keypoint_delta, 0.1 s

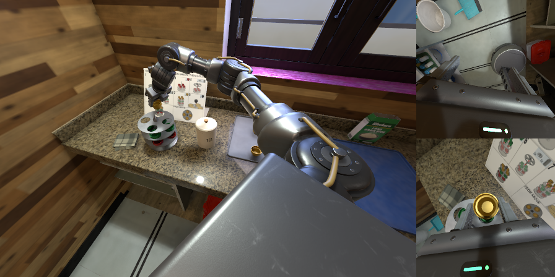R -268 391 624, -46 81 37, 62 0 78, 54. L -531 360 -183, 0 100 0, 73 0 68, 110. Base. Head -43 47. Camera 601, 0 73 68, 100 0 0

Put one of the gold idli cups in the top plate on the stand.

R460497464508501502494501489 L500500500501500500501500500 B500500500 E501500
